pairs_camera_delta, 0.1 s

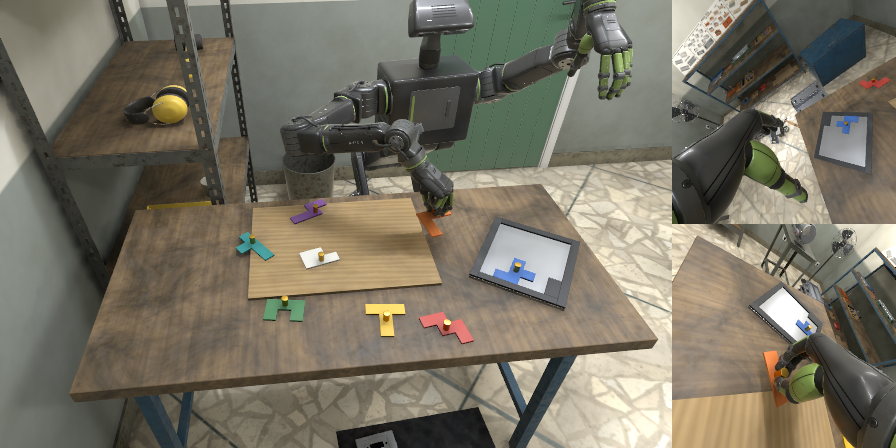R 252 -39 1211, -1 77 64, 92 26 -29, 5, tips 16 39 123, 24 60 125, 6 57 124, -10 43 56, -22 42 51. L 548 -308 1017, 0 76 65, -22 -63 74, 96, tips 15 12 123, 21 -106 124, 4 -106 125, -13 -107 122, -28 -104 102. Base. Camera 1687, -1 -76 -64

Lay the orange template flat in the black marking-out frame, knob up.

R: position x=+65 y=-1 z=-1 rotation rx=-0.8 ry=+9.4 rz=+7.9 grip=-5 thumb thumb_x=+2 thumb_y=+12 thumb_z=-5 index index_x=-2 index_y=-7 index_z=-2 middle middle_x=+0 middle_y=-5 middle_z=-2 ring ring_x=+0 ring_y=+0 ring_z=+0 little little_x=+1 little_y=-1 little_z=+0 | L: position x=+0 y=+0 z=+0 rotation rx=+0.0 ry=+0.0 rz=+0.0 | base forward=+0 left=+0 turn_left=+0.0
